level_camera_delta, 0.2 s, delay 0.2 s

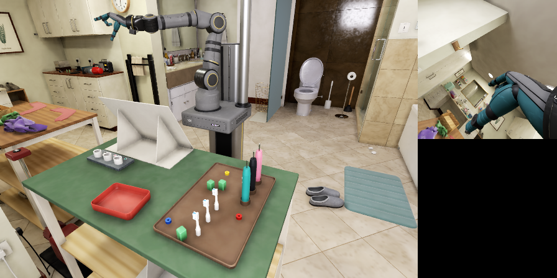R -474 -45 1100, -84 53 10, -54 -84 -1, 60, tips 13 -11 103, 13 88 104, 5 37 62. Base. Camera 507, -2 43 90, 100 4 0

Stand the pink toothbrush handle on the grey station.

R539484522477545489499t500500500i501501500m500500500
